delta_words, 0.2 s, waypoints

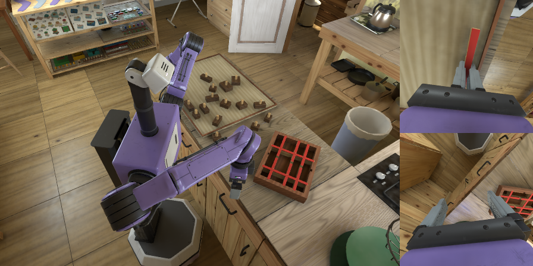R 116 730 423, 0 100 0, 16 0 99, 94. L -163 1025 1284, 0 100 0, -87 0 -49, 11. Base. Camera 1067, 0 75 66, 100 0 0

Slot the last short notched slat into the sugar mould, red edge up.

R near 1 L up 43 near 1 tipaway 0 close 11 B500500500
